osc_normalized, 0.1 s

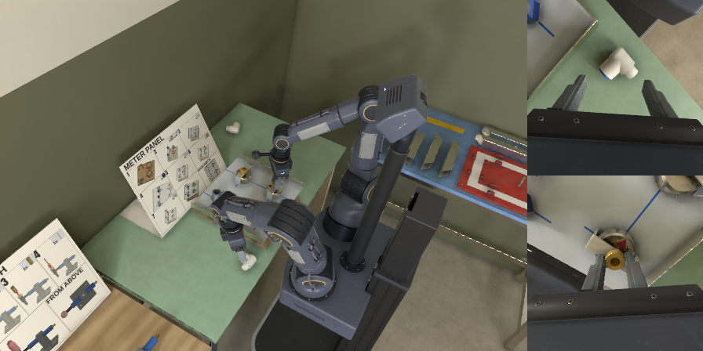R 339 -98 109, 0 0 -100, 66 -75 0, 27. L 304 207 84, -20 -16 -97, -64 77 0, 78. Base. Camera -79 997 1296, 28 -65 -70, -87 -48 10

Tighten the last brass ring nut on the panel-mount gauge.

[0.000, 0.000, 0.000, 0.000, 0.000, 0.000, 0.26, 0.000, 0.000, 0.000, 0.000, 0.000, 0.000, -0.41, 0.000, 0.000, 0.000]
